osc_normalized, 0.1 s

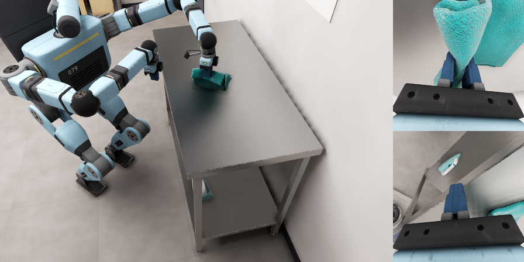R 451 153 994, -3 9 -100, -29 95 10, 0. L 677 288 1023, 0 0 -100, -27 96 0, 17. Camera 1281 -736 1887, -37 57 -73, 84 54 -1

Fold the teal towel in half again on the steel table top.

[0.000, 0.000, 0.000, 0.000, 0.000, 0.000, 1.00, -0.010, 0.034, 0.040, 0.000, 0.000, 0.000, 0.80]
